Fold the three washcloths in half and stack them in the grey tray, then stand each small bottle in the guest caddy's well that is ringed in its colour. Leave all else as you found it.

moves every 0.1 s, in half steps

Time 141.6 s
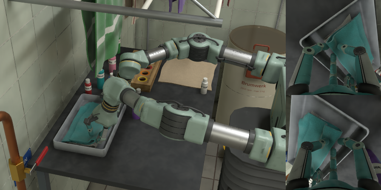C535 R474747572467594508592534478027t500479647i519511647m481510646e560684591 L464747529467594508408466522027t500521647i518489647m481489647e531683473

R516470496503500510500 L518468495503500510500i501500500
R519462494504500512500 L519462494502500512500
R519456494502500512500t500499500i501501500m499501500 L520458491502500512500t500501500m499500500
R519454492502500512500 L520456491504500512500
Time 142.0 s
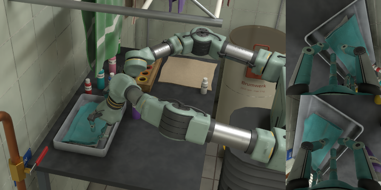C535 R477741571462592509589540479028t500478647i519511647m481511646e562680596 L467741529461592509411460522027t500522647i519489647m481489647e531678467

R519454492502500512500m499501500 L518454490504500512500t500502500i501499500
R519454492502500512500t500499500 L518454490504500512500
R520456491502500512500t500498500i501501500m498501500 L519454492502500512500t500502500i502499500m498499500
R520454491503500510500 L520454491503500510500
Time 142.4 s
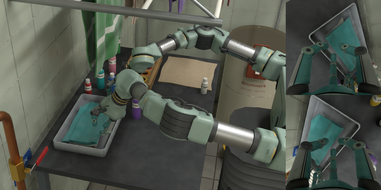C535 R479734570455589511586546479031t500476647i520512647m480512646e565676600 L469734528455589510414454521031t500524647i520488647m480489647e531673462

R520456491t500498500i502501500m498501500 L521456493502500508500t500502500i502499500m498499500
R521454493502500504500 L521456493
R522456495t500498500i502501500m498501500 L521456493t500502500i502499500m498499500
R523456497500500504500i502501500 L522456495501500502500
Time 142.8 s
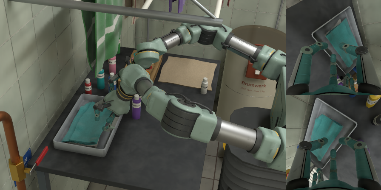C535 R482728569453588512585548480035t500474647i522513647m478513647e568671602 L472728527453588511415452520035t500526647i522487647m478487647e532668458

R523456497t500498500i502501500m498501500 L524456498499500503500t500502500i502499500m498499500
R524458498 L524458498500500504500
R522460499501500502500t500498500i501501500 L524460498m498499500
R520468498 L519468497t500501500i501499500
